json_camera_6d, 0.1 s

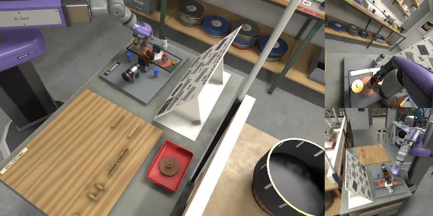R -90 -313 1119, -7 56 83, 98 -12 16, 9, tips 15 34 121, 24 58 122, 6 59 122, -8 30 74, -17 31 65. Base. Camera 842, 6 -56 -83
{"arm": {"position": [-0.090, -0.313, 1.119], "rotation": [-0.183, -0.823, 0.537, 0.981, -0.116, 0.156], "gripper": 0.009, "thumb": [0.015, 0.034, 0.121], "index": [0.024, 0.058, 0.122], "middle": [0.006, 0.059, 0.122], "ring": [-0.008, 0.030, 0.074], "little": [-0.017, 0.031, 0.065]}, "base": [0.000, 0.000, 0.000]}

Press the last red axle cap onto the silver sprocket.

{"arm": {"position": [-0.090, -0.314, 1.117], "rotation": [-0.183, -0.823, 0.538, 0.981, -0.117, 0.155], "gripper": 0.000, "thumb": [0.015, 0.037, 0.120], "index": [0.024, 0.056, 0.122], "middle": [0.006, 0.060, 0.122], "ring": [-0.008, 0.029, 0.070], "little": [-0.017, 0.031, 0.065]}, "base": [0.000, 0.000, 0.000]}
